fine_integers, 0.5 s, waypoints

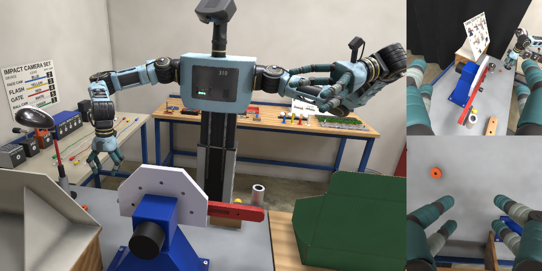R 466 -320 1007, 7 -2 -100, -15 99 -3, 47, tips 18 -32 131, 19 32 131, -19 32 131, -19 -32 131. L 542 304 1379, 39 -87 -30, -87 -45 20, 112, tips 18 66 131, 19 -66 131, -19 -66 131, -19 66 131. Base. Camera 1203 190 1513, -90 -19 -39, -22 97 4
46610,-32025,100730,-2327,30621,-342,4737,1821,-3181,13057,1857,3177,13104,-1857,3160,13070,-1857,-3186,13079,54201,30370,137878,18387,-9422,11800,11170,1846,6585,13087,1857,-6642,13094,-1857,-6566,13105,-1857,6612,13079,0,0,0

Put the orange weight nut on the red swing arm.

45381,-43948,85417,-942,31365,-45,4715,1821,-3189,13030,1857,3162,13054,-1857,3203,13074,-1857,-3230,13084,54200,30328,137888,18385,-9408,11809,11170,1848,6598,13083,1857,-6593,13042,-1857,-6653,13100,-1857,6617,13078,-1,3,4
